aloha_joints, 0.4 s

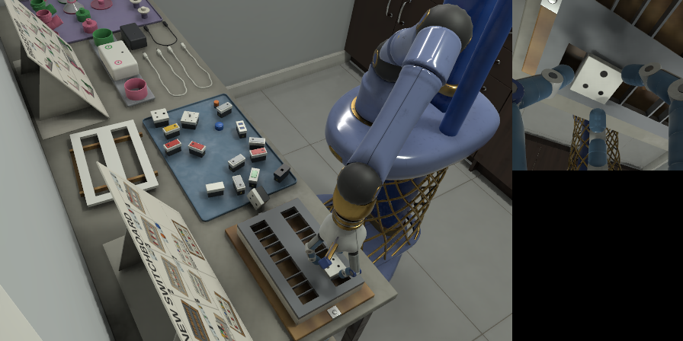R joints -59 42 -28 89 22 55 114, 459 331 82, 0 0 -100, 0 -100 0, 51, tips 0 -33 146, 29 17 146, -29 17 147. Torso joints 523. Base. Camera 891 677 927, -36 -57 -74, -87 49 5
[-1.024, 0.731, -0.488, 1.552, 0.392, 0.957, 1.984, 0.36, 0.000, -0.033, 0.146, 0.029, 0.017, 0.146, -0.029, 0.017, 0.147, 0.523, 0.000, 0.000, 0.000]

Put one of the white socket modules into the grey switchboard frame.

[-1.024, 0.731, -0.488, 1.552, 0.392, 0.956, 1.984, 0.25, 0.000, -0.025, 0.146, 0.023, 0.014, 0.146, -0.021, 0.012, 0.147, 0.523, 0.000, 0.000, 0.000]
